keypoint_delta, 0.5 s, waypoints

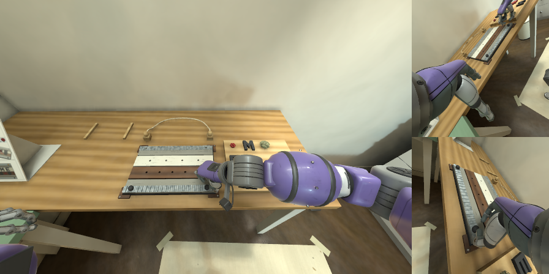R 6 483 216, -1 100 1, -77 -1 64, 10, tips 17 30 107, 17 66 108, 7 44 74, -10 40 66. L -458 392 28, 0 100 0, -50 0 -86, 93, tips 15 8 124, 21 -98 127, 4 -102 125, -12 -103 122. Base. Head 0 47. Camera 500, 0 73 69, 100 0 0

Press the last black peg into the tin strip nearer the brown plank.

R500500500494501505507501495t500504500i501490500m500500499r500500500 L500500500498500496502500504t500500500i500496499m500500500r500500500 B500500500 E500500
